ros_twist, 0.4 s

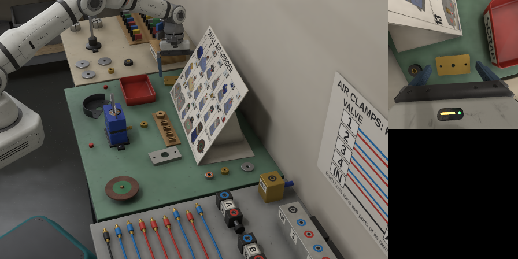R 722 -167 43, -17 -19 -97, -74 67 -1, 110. Base. Camera -528 -1378 1128, 59 52 -62, 67 -74 1

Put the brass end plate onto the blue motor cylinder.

twist: {linear: {x: 0.003, y: -0.001, z: -0.056}, angular: {x: 0.00, y: 0.00, z: 0.00}}
gripper: {position: 0.110}
cmd_vel: {linear: {x: 0.000, y: 0.000}, angular: {z: 0.000}}
